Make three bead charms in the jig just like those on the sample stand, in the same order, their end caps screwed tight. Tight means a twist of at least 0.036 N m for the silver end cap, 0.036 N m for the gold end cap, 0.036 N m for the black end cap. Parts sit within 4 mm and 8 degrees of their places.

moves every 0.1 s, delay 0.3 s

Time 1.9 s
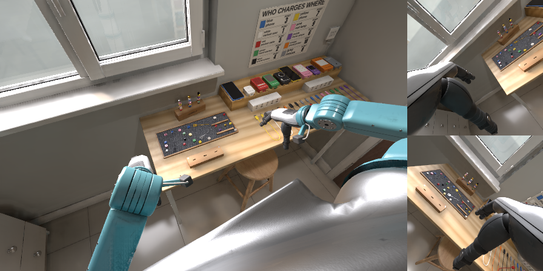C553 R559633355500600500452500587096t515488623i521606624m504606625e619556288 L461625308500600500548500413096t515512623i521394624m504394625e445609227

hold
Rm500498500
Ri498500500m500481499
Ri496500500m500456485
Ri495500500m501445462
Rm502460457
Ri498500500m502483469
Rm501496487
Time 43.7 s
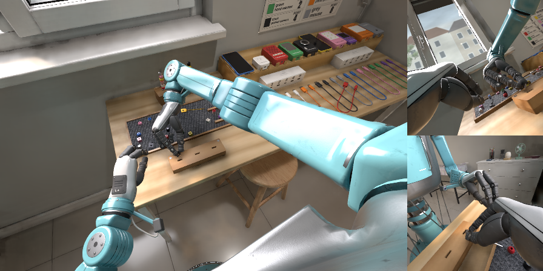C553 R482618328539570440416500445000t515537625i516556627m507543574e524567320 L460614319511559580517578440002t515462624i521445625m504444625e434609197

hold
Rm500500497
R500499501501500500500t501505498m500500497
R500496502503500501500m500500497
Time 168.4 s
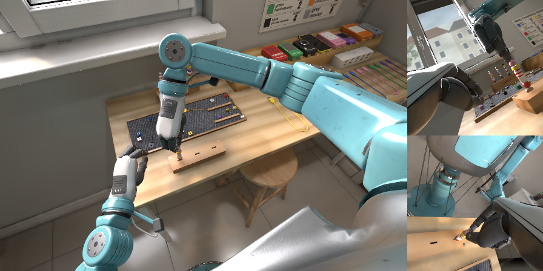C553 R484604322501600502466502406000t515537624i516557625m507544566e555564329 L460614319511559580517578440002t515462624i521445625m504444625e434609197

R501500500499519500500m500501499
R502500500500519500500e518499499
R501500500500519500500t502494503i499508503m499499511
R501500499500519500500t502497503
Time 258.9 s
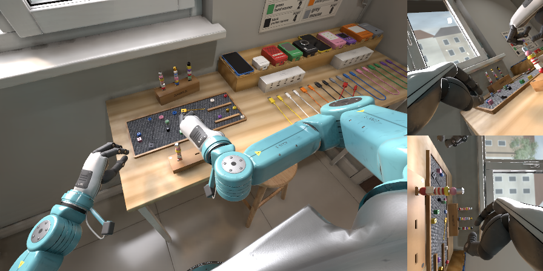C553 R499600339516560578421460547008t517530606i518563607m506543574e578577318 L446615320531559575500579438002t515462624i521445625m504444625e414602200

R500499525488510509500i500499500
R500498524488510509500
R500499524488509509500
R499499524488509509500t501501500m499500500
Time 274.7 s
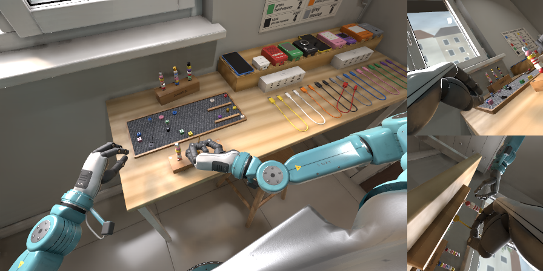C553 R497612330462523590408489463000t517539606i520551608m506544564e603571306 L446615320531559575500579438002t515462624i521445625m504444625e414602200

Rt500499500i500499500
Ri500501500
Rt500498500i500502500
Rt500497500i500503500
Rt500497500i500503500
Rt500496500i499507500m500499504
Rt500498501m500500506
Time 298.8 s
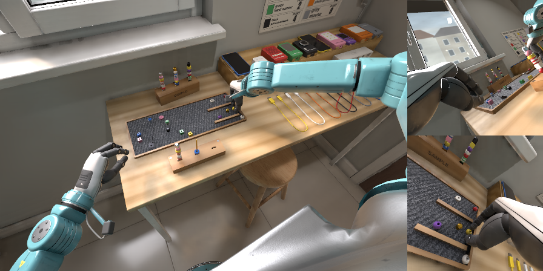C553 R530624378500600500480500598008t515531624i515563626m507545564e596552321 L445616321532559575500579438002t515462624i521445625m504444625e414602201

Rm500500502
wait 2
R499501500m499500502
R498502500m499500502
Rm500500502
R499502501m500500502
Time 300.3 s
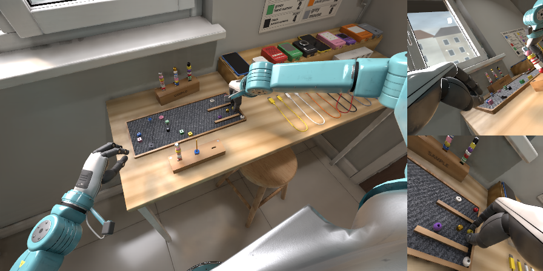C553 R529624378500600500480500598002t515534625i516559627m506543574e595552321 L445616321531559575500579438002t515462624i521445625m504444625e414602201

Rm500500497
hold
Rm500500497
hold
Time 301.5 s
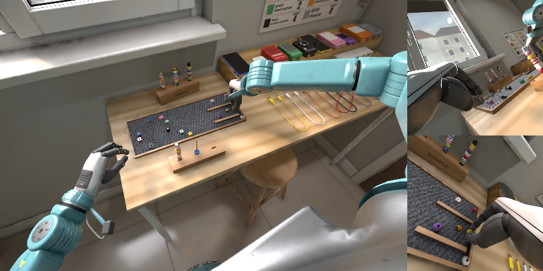C553 R529623378500600500480500598002t515534625i516557626m506544565e596552321 L445616321532559575500579438002t515462624i521445625m504444625e414602201

hold
hold
R500494500e501494501
R500486499
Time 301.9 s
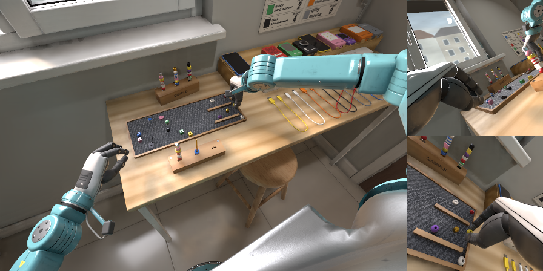C553 R529620378500600500480500598002t515534625i516557626m506544565e596551321 L445616321531559575500579438002t515462624i521445625m504444625e414602201

R498479497500499500500
R495476494500497500500
R490478486500494500500
R484480479500491500500
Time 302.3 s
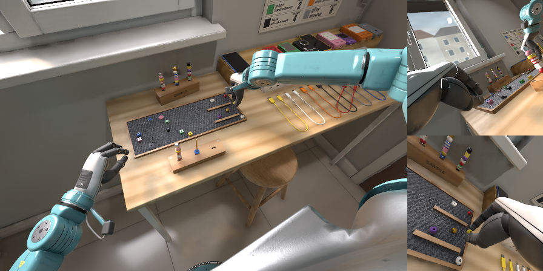C553 R529616377500600500480500598002t515534625i516557626m506544565e597549321 L445616320532559575500579438002t515462624i521445625m504444625e414602200

R481485474500488500500
R481489473500488500500
R481491472499488500500
R481491471499487500500
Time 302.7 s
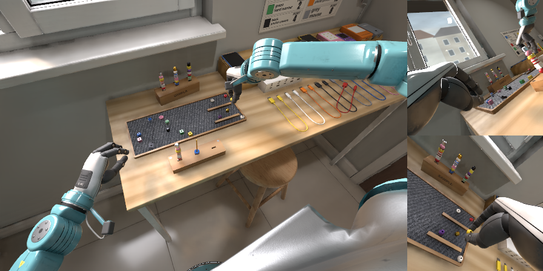C553 R524607371500600500470500595002t515534625i516557626m506544565e599546320 L445616321532559575500579438002t515462624i521445625m504444625e414602201

R481491470500487500500
R481492470500487500500
R481492470499487500500e495497504
R481492471499487500500
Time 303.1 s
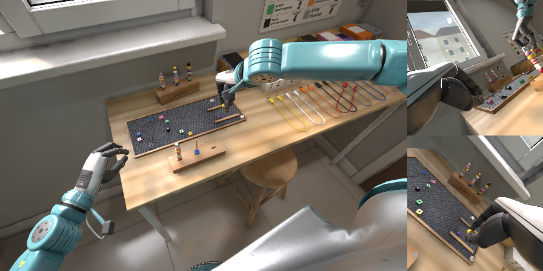C553 R516603359500600500453500588002t515534625i516557626m506544565e599545320 L445616321532559575500579438002t515462624i521445625m504444625e414602201

R481494471500487500500
R480496470500487500500
R480497471499488500500
R481499471499488501500
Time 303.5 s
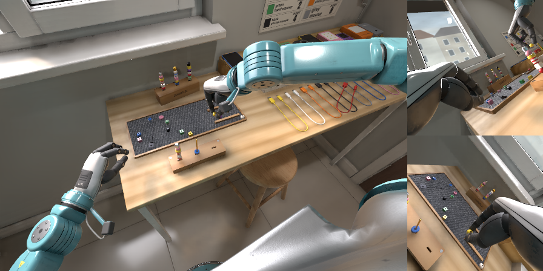C553 R509600348500600500440500580002t515534625i516557626m506544565e597545321 L446616320532559575500579438002t515462624i521445625m504444625e414602200

R483502473500489501500
R485504476500490500500e487502507
R488504483500493500500
R492503490500496500500
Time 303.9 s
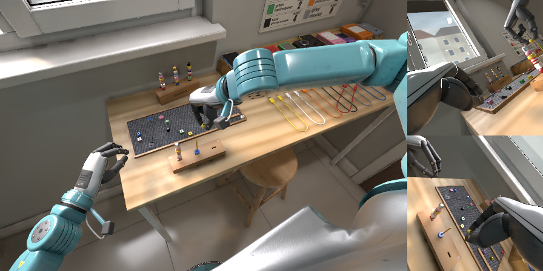C553 R500599334500600500425500566002t515534625i516557626m506544565e593546324 L446616320531559575500579438002t515462624i521445625m504444625e414602200

R496502495499498500500
R499501498
Rt502508497i501495498m500501500
hold
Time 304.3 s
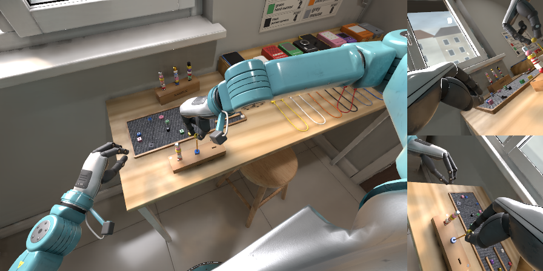C553 R496600328500600501419500559002t515534625i516557626m506544565e589547326 L446615320531559575500579438002t515462624i521445625m504444625e413601200

hold
hold
R501500501t500506498i501493498
R501501501
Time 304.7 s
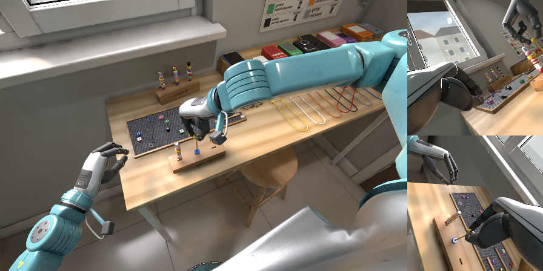C553 R496600328500600500419500559002t516535624i516558626m506545565e588547326 L446615320531559575500579438002t515462624i521445625m504444625e413601200

R500502501t500504499i501495499
R500503501t500504499i500496499m500499502
R500504501
R501506501m500499502
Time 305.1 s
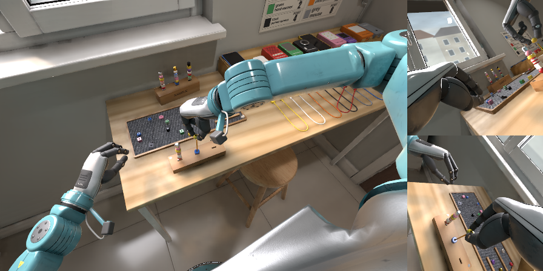C553 R496600328500600500419500559002t516534624i516558626m506545565e589547326 L446615320531559575500579438002t515462624i521445625m504444625e413602200

R501506501m500500502
R501504501
R501503500
R500501500501500500500
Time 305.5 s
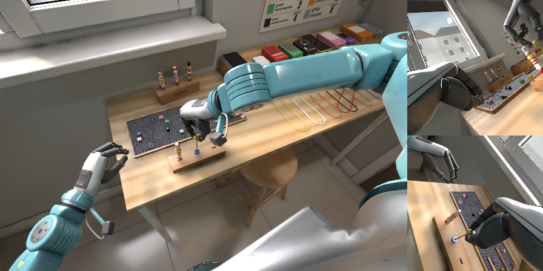C553 R496602328500600500419500559002t515534624i516558626m506544567e589548326 L446615320532559575500579438002t515462624i521445625m504444625e413602200

R500500500
hold
hold
R500496500502500500500
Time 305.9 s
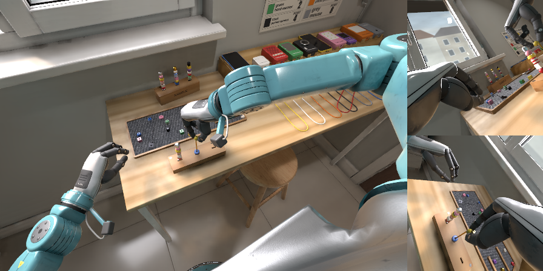C553 R497603328500600500419500559002t515534624i516558626m506544568e589548326 L446615320532559575500579438002t515462624i521445625m504444625e413602200

R500492499504500500500
R500490498507500500500
R499491497510500500500
R499493497512500500500
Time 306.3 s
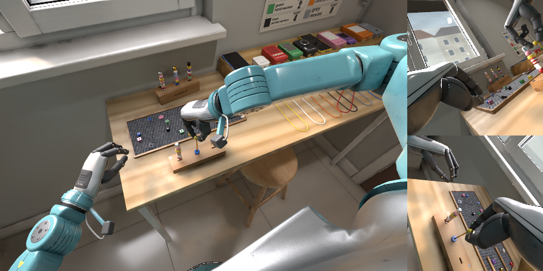C553 R497602328500600502419499559002t515534624i516558626m506544568e589548326 L446615320532559575500579438002t515462624i521445625m504444625e413602200

R499495497512500499500
R499498497512500499500
R499499497511500499500
R499500498509500500500
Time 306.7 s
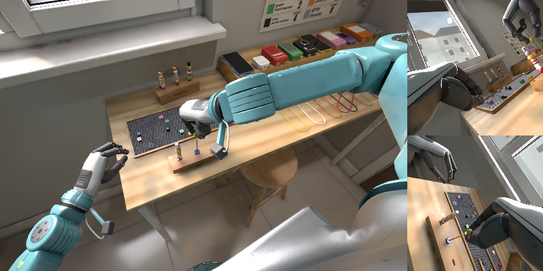C553 R496598328500599517419490558002t515534624i516558626m506544568e587548326 L446615320532559575500579438002t515462624i521445625m504444625e413602200

R500501500506500500500
R500504500
R501505499
R501505498
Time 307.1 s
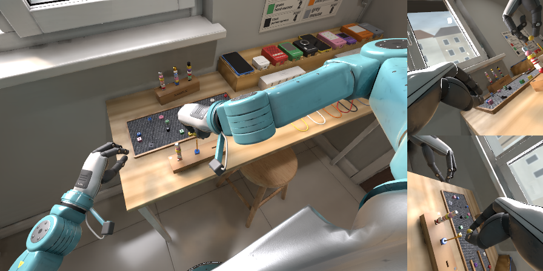C553 R496598328501595531419482556002t515534624i516558626m506544568e584551327 L446615320532559575500579438002t515462624i521445625m504444625e413602200

R500504499
R500503500
R500502500
hold
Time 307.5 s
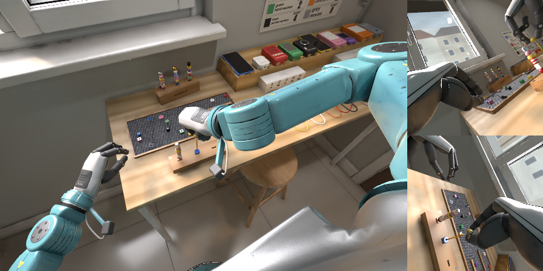C553 R496599327501595532419482556002t515534624i516558626m506544568e584553327 L446615320531559575500579438002t515462624i521445625m504444625e413601200

hold
R501501500
R502501499
R502502499
hold
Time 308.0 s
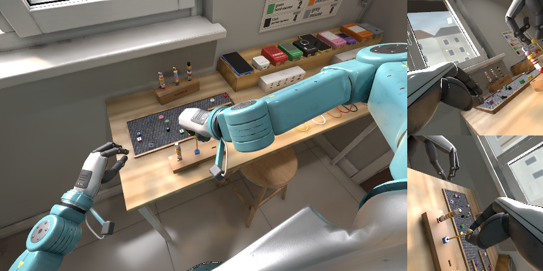C553 R496600327501595532419482556002t515534624i516558626m506544568e584553327 L446615320531559575500579438002t515462624i521445625m504444625e413601200

R500502500
hold
hold
hold
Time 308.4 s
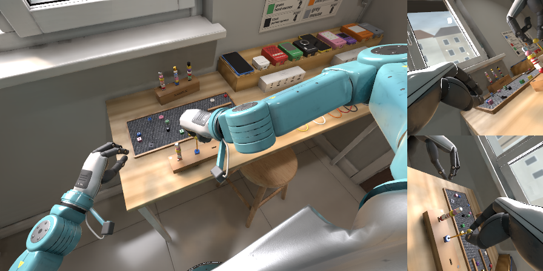C553 R497601327501595532419482556002t515534624i516558626m506544568e584553327 L446615320532559575500579438002t515462624i521445625m504444625e413602200

hold
R499501501
hold
R499502500
R500503499
R500504499
R500504500
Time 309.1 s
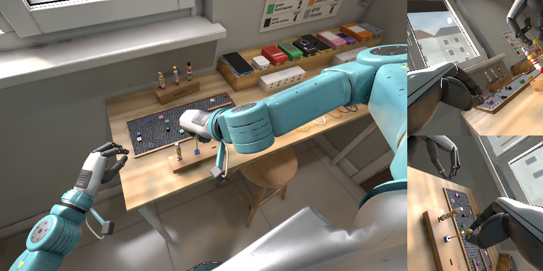C553 R497601327501595532419482556002t515534624i516558626m506544568e584554327 L446615320532559575500579438002t515462624i521445625m504444625e413602200

R500504500
hold
hold
hold
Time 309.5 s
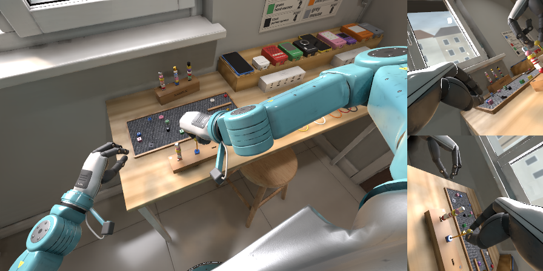C553 R497603327501595532419482556002t515534624i516558626m506544568e584555326 L446615320531559575500579438002t515462624i521445625m504444625e413602200

R500500500t500502499i500497499
Rt499500500i500499500
Rt500499500i500501500
Rt500498500i500502500
Rt501498500i500503500
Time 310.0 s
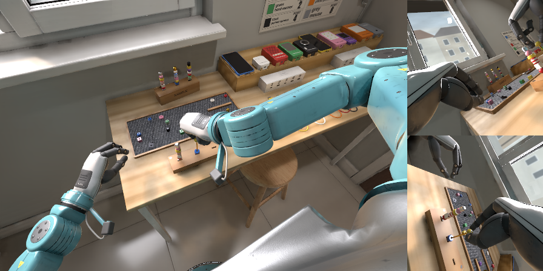C553 R497604327501595532419482556002t515534624i516558626m506544568e584555326 L446615320531559575500579438002t515462624i521445625m504444625e413602200

Rt500497500i499503500
Rt500497500i499505500m500500502
Rt500499500m500499503
Ri500502499m500499504
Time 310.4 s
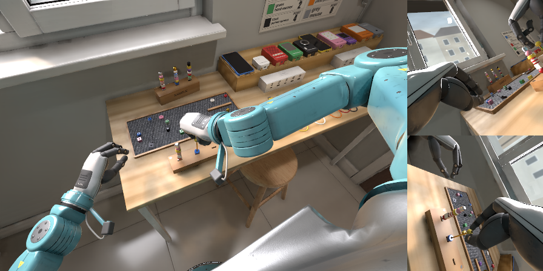C553 R497604327501595532419482556005t515532624i516560626m506544568e584555326 L446615320531559575500579438002t515462624i521445625m504444625e413602200

Rm500499503
Rm500500502
Rm500500502
hold
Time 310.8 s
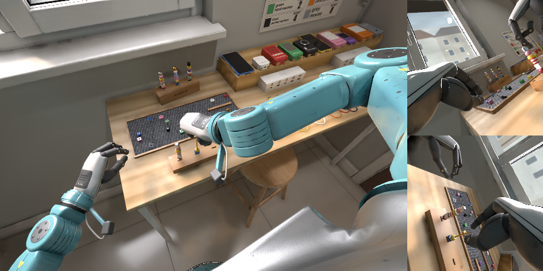C553 R497604327501595532419482556009t515530624i515564626m506544571e584555326 L446615320532559575500579438002t515462624i521445625m504444625e413602200

hold
R498494500e498494502
R496489501500499500500
R489490504499496499500
R484496507498492498500
R481499508497488498500
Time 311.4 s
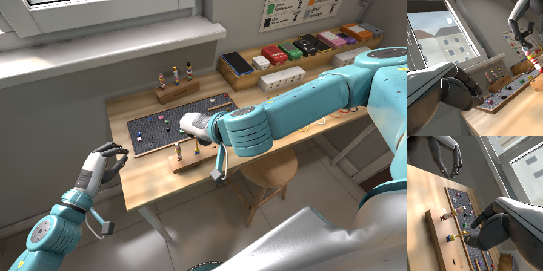C553 R496603327501595532419482556009t515530624i515564625m507543574e584554327 L446615320532559575500579438002t515462624i521445625m504444625e414601200

R481500507496486498500
R481500506495485498500
R480501506496484498500
R479501507496485498500
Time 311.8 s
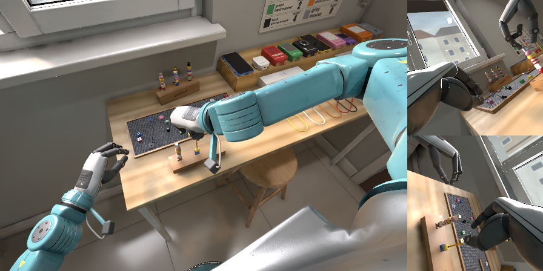C553 R490601329500596529413485548009t515530624i515564625m507543574e581551328 L445616321531559575500579438002t515462624i521445625m504444625e414602200

R479501507496485498500
R479501507495485498500e485489506
R480501507496485498500
R479502508496485498500
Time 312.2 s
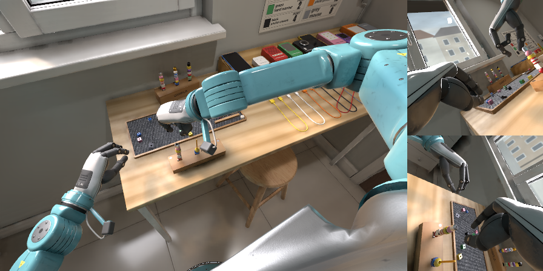C553 R482601332497597523405491528009t515530624i515564625m507543574e578548330 L445616321531559575500579438002t515462624i521445625m504444625e414602201

R478504508496485498500
R476505509496485498500
R476507509496485498500
R476509508496485498500
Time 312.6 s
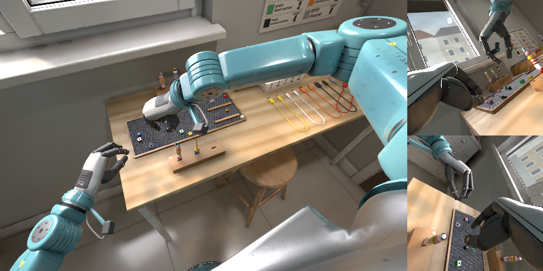C553 R473602335497599516400495507009t515530624i515564625m507543574e570545333 L445616321531559575500579438002t515462624i521445625m504444625e414602201

R476511507496485498500
R476513507496484498500
R477515508496484498500
R479519508496485498500
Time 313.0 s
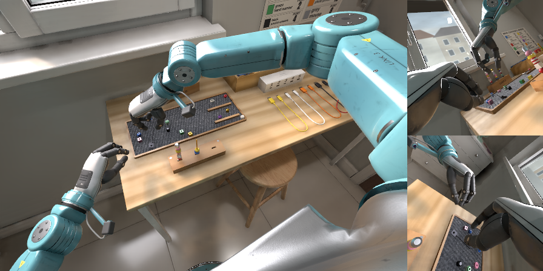C553 R463605338497599510401498486009t515530624i515564625m507543574e559544334 L445616321531559575500578438002t515462624i521445625m504444625e414602201

R481523507497486498500
R487526504498489499500
R492526503499494499500
R497522502
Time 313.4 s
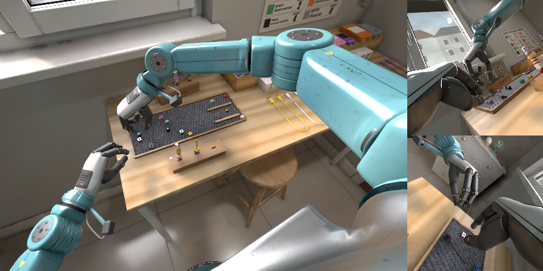C553 R455610340498600504406500467009t515530624i515564625m507543574e543551332 L445616321531559575500578438002t515462624i521445625m504444625e414602201

R499515500500499500500
R501507500
hold
hold
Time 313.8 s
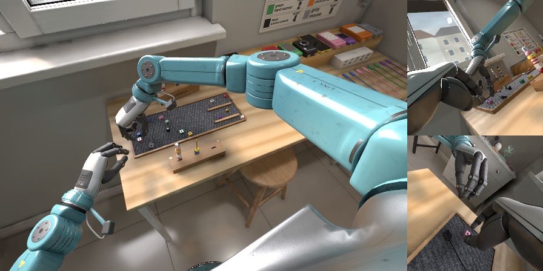C553 R450621342500600500411500455009t515530624i515564625m507543574e533558328 L445616321531559575500578438002t515462624i521445625m504444625e414602201

hold
R499501501
R499502501
R499503500
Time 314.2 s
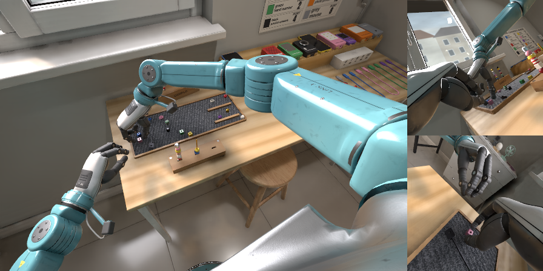C553 R450623342500600500411500454009t515530624i515564625m507543574e533559328 L445616321531559575500579438002t515462624i521445625m504444625e414602201

Re499498501
R500501501
hold
R500501500
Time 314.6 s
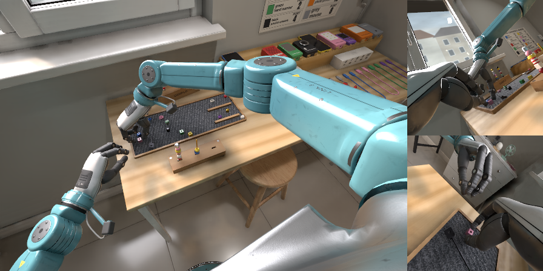C553 R450624342500600500411500454009t515530624i515564625m507543574e532559327 L445616321532559575500579438002t515462624i521445625m504444625e414602201

Rt500502500i500498500
Rt500504500i500496500
hold
Rt500503500i500496500
Rt500503500i501496500
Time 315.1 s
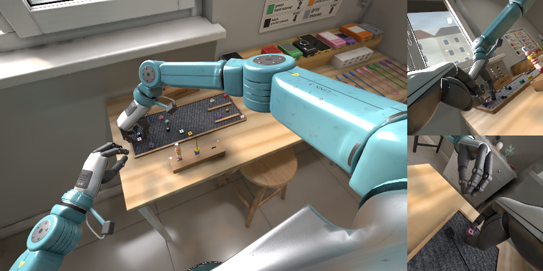C553 R450624342500600500411500454007t515531624i515563625m507543574e532559327 L445616320532559575500579438002t515462624i521445625m504444625e414602200

Rt500503500i501496500
Rt500499500i500499500
Rt500503499i500496499m500500499
Rt501507497i501493497m500500497
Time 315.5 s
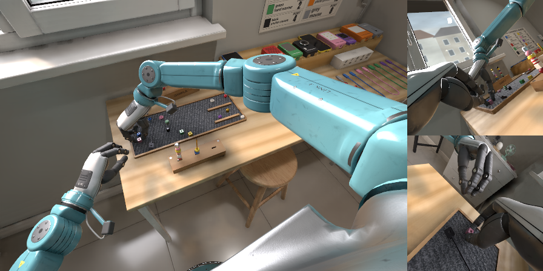C553 R450624342500600500411500454002t515534624i516559626m507543574e532559327 L445616320531559575500579438002t515462624i521445625m504444625e414602200

Rt501507498
Rt501508498i501493498m500500497
Rm500500497
R500497500m500500497
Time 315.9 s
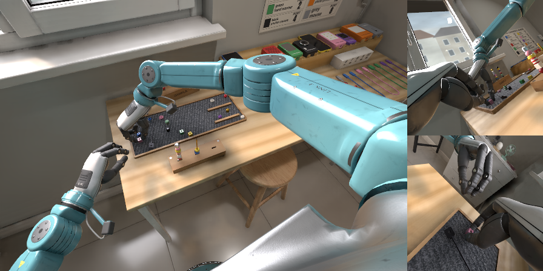C553 R450624342500600500411500454001t515535624i516558625m507543572e532559327 L445616320531559575500579438002t515462624i521445625m504444625e414602200

R501492500m500500497
R502485499
R503479499500501500500m500500497
R507475498500504500500
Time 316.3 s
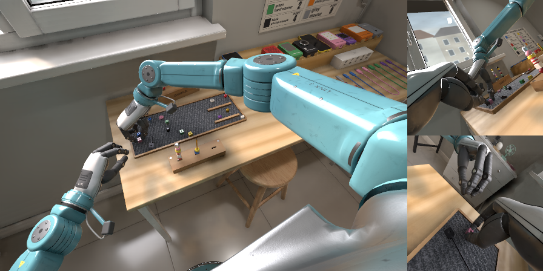C553 R450623342500600500411500454000t515536624i516558625m507543569e532558327 L445616320532559575500579438002t515462624i521445625m504444625e414602200

R514475495500508500500m500500497
R521476494500512500500e537480512
R526479493500514500500
R529481493500515500500m500501498
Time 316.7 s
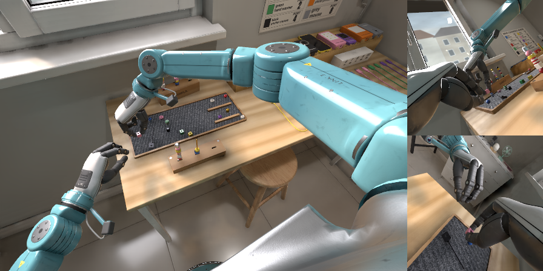C553 R452615341500600500409500458000t515536624i516558625m507543566e537554330 L445616320532559575500579438002t515462624i521445625m504444625e414602201

R529483492499515501500
R527484492499515501500
R526487492499515500500
R526489492499516499500
